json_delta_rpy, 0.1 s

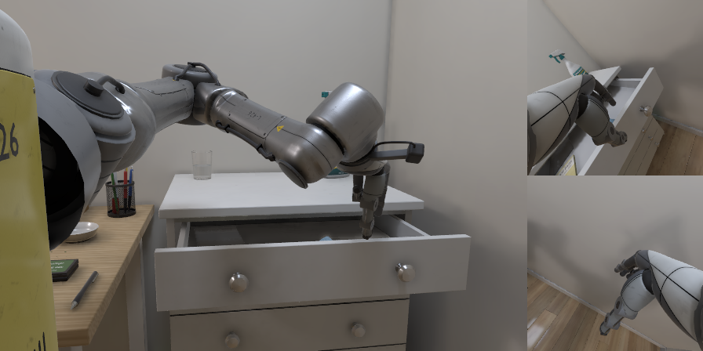R 556 22 358, 0 0 -100, 100 0 0, 104, tips 9 -10 133, 25 112 135, 7 113 135, -11 113 131. L 507 458 135, 14 20 -97, -55 -80 -24, 39, tips 12 -13 134, 16 -89 136, 6 -47 80, -11 -44 71. Camera 226 -146 320, 15 97 -17, 99 -15 0

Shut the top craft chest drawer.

{"right": {"position": {"x": -0.3, "y": -0.3, "z": 0.2}}, "left": {"position": {"x": 0.1, "y": -6.7, "z": -4.4}, "rotation": {"roll": 0.6, "pitch": -0.4, "yaw": 2.3}, "grip": 0.37}}
